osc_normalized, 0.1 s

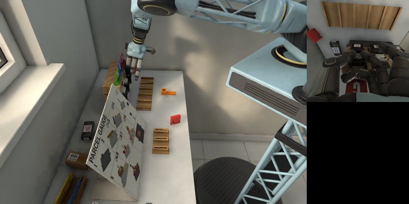R 754 230 172, 16 17 -97, -73 69 0, 10, tips 0 -17 176, 30 67 179, 0 17 178, -30 -25 119. Base. Camera -110 814 840, 57 -48 -67, -65 -76 0

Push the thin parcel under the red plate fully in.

[-0.005, -0.008, 0.000, 0.000, 0.000, 0.000, 0.90, 0.000, 0.000, 0.000, 0.000, 0.000, 0.000, 0.000, 0.000, 0.000, 0.000, 0.000, 0.000, 0.000, 0.000, 0.000]
